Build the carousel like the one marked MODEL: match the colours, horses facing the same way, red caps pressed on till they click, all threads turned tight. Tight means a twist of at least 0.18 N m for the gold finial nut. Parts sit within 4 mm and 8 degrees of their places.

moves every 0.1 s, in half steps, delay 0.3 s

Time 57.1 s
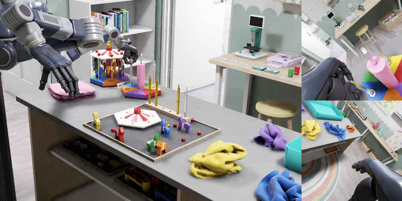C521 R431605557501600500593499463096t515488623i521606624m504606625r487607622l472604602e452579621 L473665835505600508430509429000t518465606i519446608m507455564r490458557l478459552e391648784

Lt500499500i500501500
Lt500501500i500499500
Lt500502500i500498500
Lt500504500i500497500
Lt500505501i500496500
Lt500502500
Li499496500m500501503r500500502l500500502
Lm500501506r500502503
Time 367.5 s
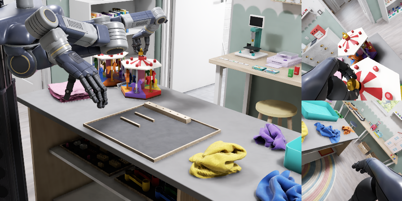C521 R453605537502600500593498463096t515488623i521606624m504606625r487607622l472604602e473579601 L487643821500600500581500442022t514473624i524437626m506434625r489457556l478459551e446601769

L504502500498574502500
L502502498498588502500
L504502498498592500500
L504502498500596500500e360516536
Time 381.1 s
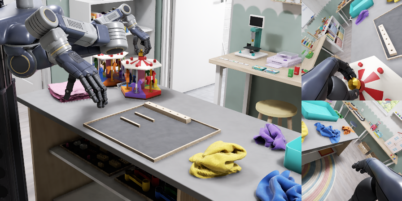C521 R453605537502600500593498463096t515488623i521606624m504606625r487607622l472604602e473579601 L487644821501600501408500538022t514472624i524435625m506436625r490458556l478458551e420614779

L502504498500422502500t501504500i500495500m500495500
L502502500500406502500t501504500m500495500r500502503l500501501
L504502500500402500500t501503500m500496500r500501506l501502505
L506502500500398500500r500501505l500502504e452526491
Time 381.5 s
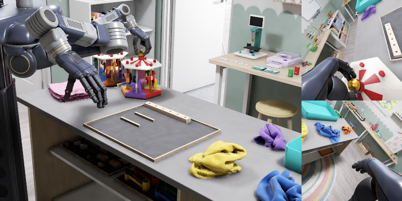C521 R453605537502600500593498463096t515488623i521606624m504606625r487607622l472604602e473579601 L487644820500600501402500522028t513476625i524432625m506433625r490458556l478458551e415618779

L506502500498396500500t501496500m500502500r500500507l501502507
L506502500500394500500t501493500i500503501m500505500
L506502500500394500500e516498500
L504502500500394500500t500494500i500504500m500505500
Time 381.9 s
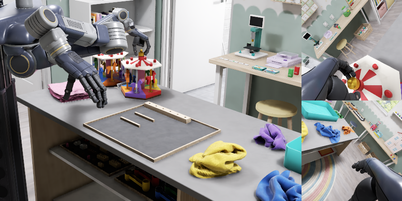C521 R453605537502600500593498463096t515488623i521606624m504606625r487607622l472604602e473579601 L487644820499600501414500450035t514479625i524429625m506428625r490460561l478460555e407627777

L504502500498394500500t500495500i500506500m500505500e546480501
L506502502498394500500t500500499i500506500m500505500
L504502502500394502500t500498499i500501500m500501499
L504502500500426502500t501493498i499501499m500503498
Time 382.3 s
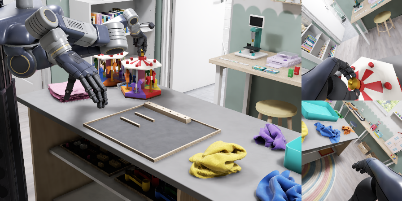C521 R453605537502600500593498463096t515488623i521606624m504606625r487607622l472604602e473579601 L487644820500600500476500403026t515473625i524432626m506433625r491460566l479461559e416626776

Lt502487497i499502498m500503498r500500497l500499498
L504502500498526502500t502487497i499504499m500504499l501500497e442510519
L504502502498576502500t502491498i500503499m500503499
L504502502500602500500t501491498i500505499r499500497l501500498
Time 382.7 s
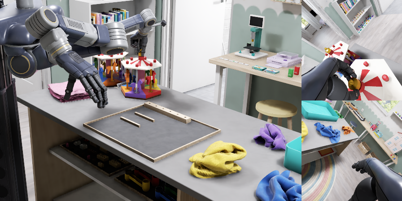C521 R453605537502600500593498463096t515488623i521606624m504606625r487607622l472604602e473579601 L487644821500600500546500411024t514473624i524434626m506435625r491460566l479461559e434620773

L504502500500608500500t501489498m500503499l500500498e376536517
L506502498500610500500t500488497i499505499m500504499r500500497l500500498
L506502498500610500500r500499497l500500498e402520505
L506502498500608498500t500490497l500499498
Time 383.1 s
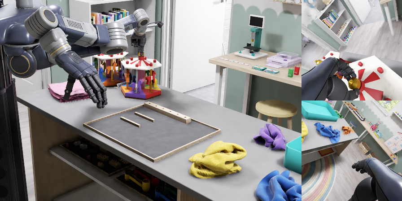C521 R453605537502600500593498463096t515488623i521606624m504606625r487607622l472604602e473579601 L487644820499600500502500400022t515471624i524434625m506435625r490460562l479461556e423624775

L506502498498604498500t501492498m500503499r500499497l500499498
L506502498498602500500t501491498m500504499l500499498
L506502496500604500500t501490497m500505498r500499498
L504502496500602498500t501489497i500506498l500499499e504466512
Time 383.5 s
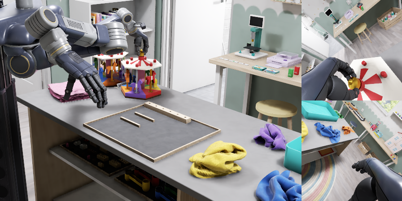C521 R453605537502600500593498463096t515488623i521606624m504606625r487607622l472604602e473579601 L487644821499600500428499431022t515471624i523433625m506435625r490459559l479461554e408627777

L504502496500596498500r499499499
L504502496500582500500r499499499l500499499
L504502496500548500500i499505499
L504500496
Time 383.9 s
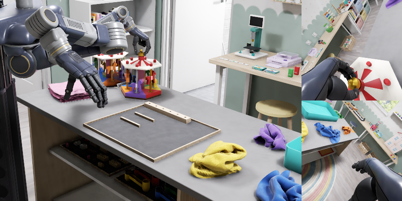C521 R453605537502600500593498463096t515488623i521606624m504606625r487607622l472604602e473579601 L487644821500600501400500502022t514471624i523434625m506435625r490458557l478459552e411622779

hold
hold
L504502496498496502500t502491498i500503499m500503499
L504502496498492502500t501498500i500501500m500501500
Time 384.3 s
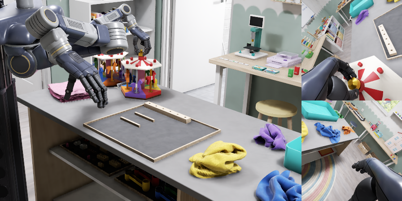C521 R453605537502600500593498463096t515488623i521606624m504606625r487607622l472604602e473579601 L487644821501600501408500539022t514471624i524434625m506435625r490458556l478458551e420614779

L504500496500492502500t500501500i500499500m500499500
L504502496500490502500t501502500i500497500m500498500
L502504498500458502500t501502500i500496500m500496500
L502504500500422502500t501503500i500495500m500495500e408556495
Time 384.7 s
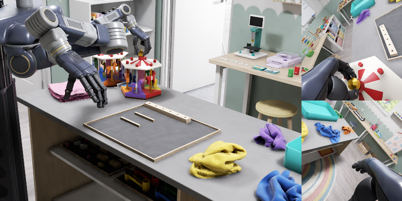C521 R453605537502600499593498463096t515488623i521606624m504606625r487607622l472604602e473579601 L487644821501600500407501537022t513472624i524434625m506435625r490458556l478458551e419615779

L502502500500406500500t502504499m500495500r500502503l500501501
L504502500500402500500t501503500r500502506l501502505
L506504500500400500500i500499500m500498500r500501505l501502504e450526491
L506502500500398500500t501499500m500501500r500500508l501501507
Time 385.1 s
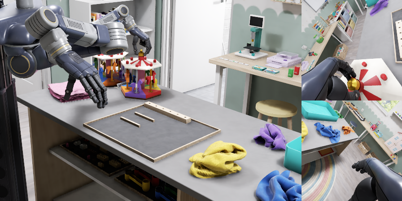C521 R453605537502600500593498463096t515488623i521606624m504606625r487607622l472604602e473579601 L487644820500600501400500505030t514476625i524430625m506431625r490458556l478458551e412621779

L504502500498398500500t501494500i500504500m500505500
L504502500500396500500
L504502502500394500500t500495500m500505500e532486502
L506502502500394500500t500496500i500504500m500505500
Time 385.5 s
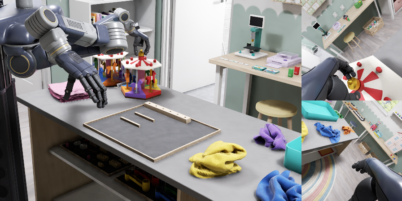C521 R453605537502600500593498463096t515488623i521606624m504606625r487607622l472604602e473579601 L487644820499600501424500435035t515479624i524428625m506428625r490459562l479461556e407627777

L504502502498394502500t500501500i500504500m500505500
L504502502498394502500i500504500m500501500e564468493
L504502500500420502500t500496499i499500500m500502499
L506502498500464502500t501490498i499501500m500503499r500500498l500500499
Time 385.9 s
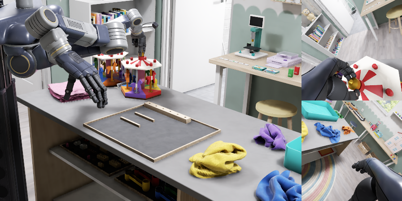C521 R453605537502600500593498463096t515488623i521606624m504606625r487607622l472604602e473579601 L487644821500600500494500400025t515474625i524433625m506434625r490459566l479461559e420624776

L504502500498520500500t501487497i499502499m500504498r500500497l500500497
L504502500498574500500t502491498l501500497e398532527
L504502500500600500500i500504499r500500497
L504502500500608500500t500491498m500505499r500500497l501499498e376532519
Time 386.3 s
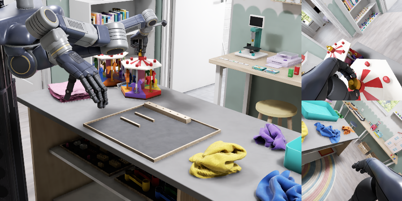C521 R453605537502600500593498463096t515488623i521606624m504606625r487607622l472604602e473579601 L487644821500600500548500412023t514473624i523434625m506435625r490459566l479461559e434618773

L506502498500608500500t499492498m500504499l500500498
L506502498500608500500t499491498r500500497l500500498
L506502498500606500500t500490498i499506499m500505498l500500498e420512501
L506502496500604500500t500492498i500505499r500499497l500499498
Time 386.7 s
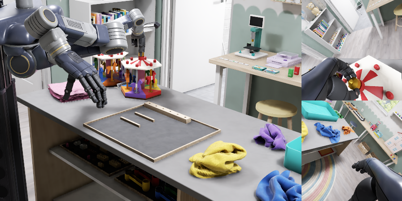C521 R453605537502600500593498463096t515488623i521606624m504606625r487607622l472604602e473579601 L487644821499600500483500401022t516472624i523434625m506436625r490459562l479460556e417624777

L504502496500604500500t501490498l500499498
L504502496498604500500t501489497i499506498r500499497l500499498
L504502496498600500500r500499498
L504502496498596500500l500499499
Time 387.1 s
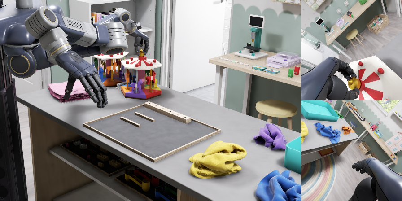C521 R453605537502600500593498463096t515488623i521606624m504606625r487607622l472604602e473579601 L487644821499600501417499445022t515471624i523434626m506435625r490459559l479460553e406626778

L504502496500586500500m500506498r500499499
L504502496500552500500
L504500496498520500500
hold
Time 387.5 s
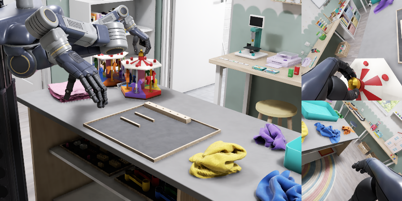C521 R453605537502600500593498463096t515488623i521606624m504606625r487607622l472604602e473579601 L487645821500600501401500517021t514471624i523434625m506436625r490458557l478459551e414619779

hold
L504502496500494502500t502491498i500503499m500504498e458510506
L504502496500490502500t501497500i500501500m500501500e452512505
L504502496498492502500t500501500i500499500m500499500
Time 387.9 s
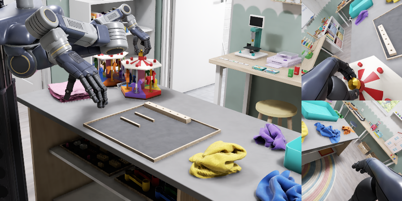C521 R453605537502600500593498463096t515488623i521606624m504606625r487607622l472604602e473579601 L487645821501600501408501540021t514472624i523435625m506436625r490458556l478458551e420614779

L504502496498490502500t500502500i500498500m500498500
L502504498498458502500t501503500i500496500m500497500
L502504500500422502500t501503500i500495500m500496500
L502504498500404502500t502504500i500496500m500494500r500501502l501502502
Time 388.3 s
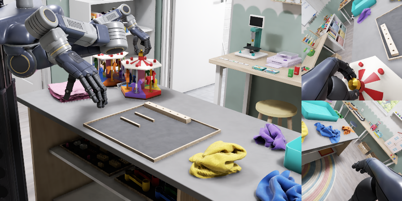C521 R453605537502600500593498463096t515488623i521606624m504606625r487607622l472604602e473579601 L487644821501600501407501535024t513473625i523434625m506435626r490458556l478458551e418614780

L504502498498400500500t501503500i500497500r500502506l500501503e442554483
L506502500500398500500r500500505l501502506
L506502500500398500500t500497500m500501500r500501508
L506502500500396500500t500493500i500504500m500505500l501501505
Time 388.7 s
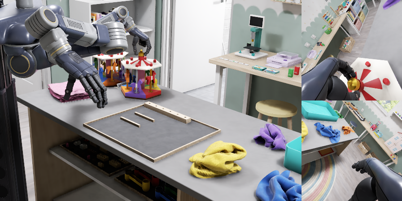C521 R453605537502600500593498463096t515488623i521606624m504606625r487607622l472604602e473579601 L487645820499600501401499486032t514477625i523429625m506431625r490458557l478459551e408623778

L504502500498394500500
L504502500498394500500t500494500m500505500l500500502e534486502
L504502502500392502500t500495500i500504500m500505500
L504502502500392502500t501500500m500505500
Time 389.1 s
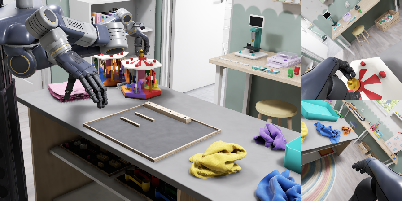C521 R453605537502600500593498463096t515488623i521606624m504606625r487607622l472604602e473579601 L487645820500600500440500420032t515476625i523429625m506430625r490460565l479461557e410629776

L506502502498392502500i500504500m500500499e568464491
L506502500498420502500t501494499i500501500m500502499r500500499
L504502498500466502500t501488497i500501499m500502498r500500498l500500498
L504502500500518502500t501486497i500502499m500505499r500500497
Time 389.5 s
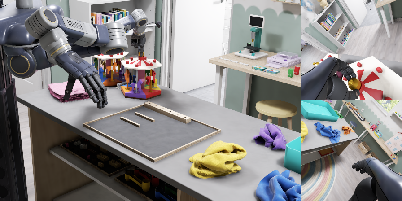C521 R453605537502600500593498463096t515488623i521606624m504606625r487607622l472604602e473579601 L487644821501600500517500401024t514473625i524433625m506435626r490460566l479461559e426624774

L502502502500562502500t502490498m500504499r500500497l501500497
L502502502500586500500t501491498i499504499m500504499r500500497e390534527
L504502500498594500500t501490497m500504498r500500497l501499498
L506502500500596502500t500488497i499505499r500500497l501499498
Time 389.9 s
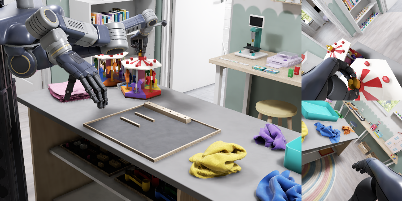C521 R453605537501600500593498463096t515488623i521606624m504606625r487607622l472604602e473579601 L487645820500600500544500410022t514471625i524433625m506435625r490460565l478461558e434621773

L506502500500594500500m500505499r500500497l500500498e404524507
L506502498500592500500t499492498i500504499m500503499r500500497l500500498
L506502498500594500500l500500498
L506502498498594500500r500499498l500499498
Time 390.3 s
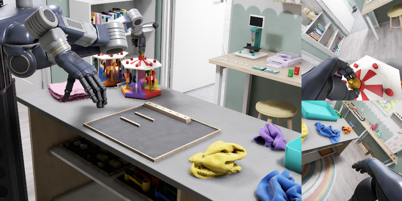C521 R453605537502600500593498463096t515488623i521606624m504606625r487607622l472604602e473579601 L487645821499600500477500403021t516471624i523433625m506436625r490460561l479460555e417627776

L506502498498594500500t501492498e458492506
L504502496500594500500t501491498i499504499m500504499l500499499
L504502496500594498500t501489497r499499499l500499499
L504502496500594500500t502488497i499505499m500505498
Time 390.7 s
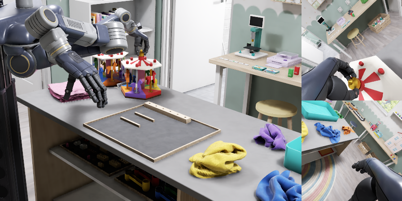C521 R453605537502600500593498463096t515488623i521606624m504606625r487607622l472604602e473579601 L487645821499600500419499442022t514471624i524434625m506435625r490460558l479460553e408628776

L504502496500594500500
L506502496498570500500t502489497r500499499
L506500496498532500500
L504500494
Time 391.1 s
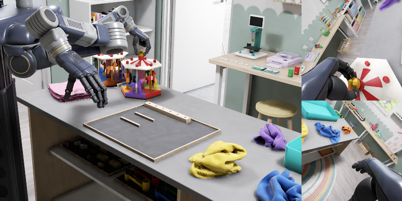C521 R453605537502600500593498463096t515488623i521606624m504606625r487607622l472604602e473579601 L487645821500600501400500509021t514471624i523433625m506435625r490459557l478458552e413621779

hold
hold
hold
L504502498500494502500t501494499i500502500m500502500
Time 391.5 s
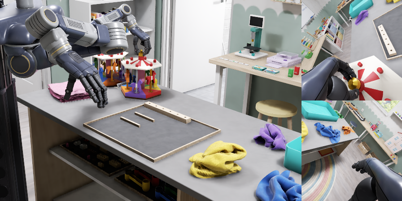C521 R453605537502600500593498463096t515488623i521606624m504606625r487607622l472604602e473579601 L487645821501600501408501540022t514472624i523434625m506436625r490458556l478458551e421614779

L504502496500490502500t501500500i500499500m500500501
Lt500501500i500498500m500498500
L502502496500490502500t501502500i500497500m500497500
L502504500500458502500t501503500i500496500m500496499e430536501
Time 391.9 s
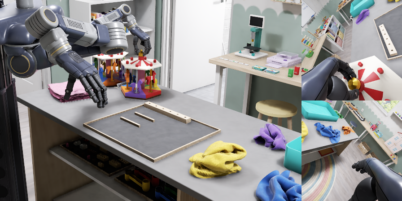C521 R453605537502600500593498463096t515488623i521606624m504606625r487607622l472604602e473579601 L487645821501600501407500537022t513472625i523434625m506436625r490458556l478458551e420615779

L504504502500422502500t502505499i500495500m500494499r500501502l500501501
L502504500498404500500i500497500m500495500r500501504l500502504
L504502498500400500500l500501503
L506502500500396500500t500501500r500501506l501501505e466544484
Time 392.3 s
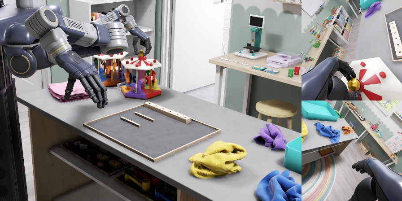C521 R453605537502600500593498463096t515488623i521606624m504606625r487607622l472604602e473579601 L487645820500600501401499514030t514476625i523431625m506432625r490458556l478458551e415618779

L506502500500394500500t500498500m500501500r500501506l501501505
L504502500500394500500t500495500i500504500m500505500
L504502500500392500500
L504502500498392500500t500496500i500504500m500505500r500500501l500500501
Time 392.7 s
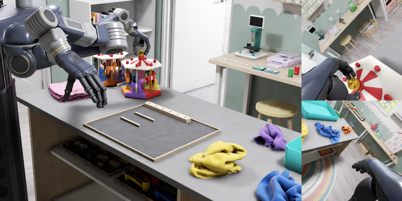C521 R453605537502600500593498463096t515488623i521606624m504606625r487607622l472604602e473579601 L487645820499600500420500441036t515480624i523428625m506428625r490459562l478460556e408629776

L504502502498392502500t500497500i500504500m500505500e550476501
L504502502500392502500i500504500m500505500
L506502500500394502500t500500501i500501500m500505500
L506502498498426502500t500502500i500498500m500505500
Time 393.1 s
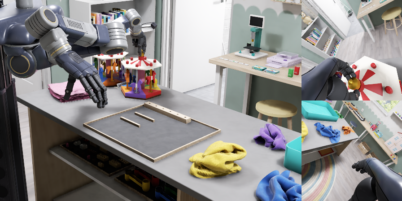C521 R453605537502600500593498463096t515488623i521606624m504606625r487607622l472604602e473579601 L487645820500600500488500401027t515474624i523432625m506433625r490460566l479461559e418629774

L506502498498470502500t501497499i500501499m500501499
L504502500500522502500t501492498i500504499m500503498r500500498l500500498e448512519
L504502500500566500500t501488498i499506499m500505497r500500497l501500497
L504504498498588500500
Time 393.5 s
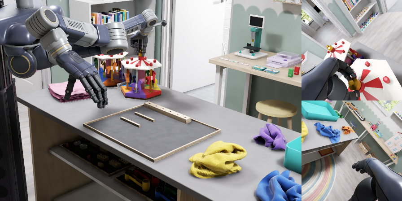C521 R453605537502600500593498463096t515488623i521606624m504606625r487607622l472604602e473579601 L487645821500600500550500413026t514475624i524433625m506436626r490460566l479461560e436622771

L506502498498592500500t500491498i499505499r500500497l501499497e392534519
L506504498500592500500m500505498r500500497
L506504498500594500500i500507498l500500498
L506502498500594500500r500500497l500500498e418516503
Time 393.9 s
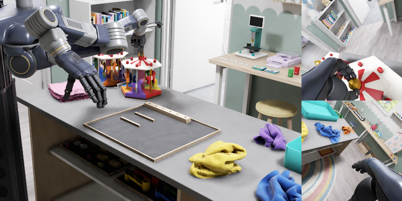C521 R453605537502600500593498463096t515488623i521606624m504606625r487607622l472604602e473579601 L487645821500600500502500400021t515472624i523434625m506437625r490460563l479461557e426626774

L506502496500594500500l500500498
L504504496500594500500r500499497l500499498
L504504496498592500500
L504502496498592500500
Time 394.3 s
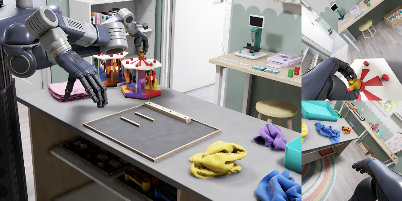C521 R453605537502600500593498463096t515488623i521606624m504606625r487607622l472604602e473579601 L487645821499600500436500424021t515472624i524435625m506436625r490460560l479460554e412630775

L504502496498594500500t502492498r500499498l500499499
L504502496498594500500
L502502496498594502500
L502502496498566500500r499499499l500499499
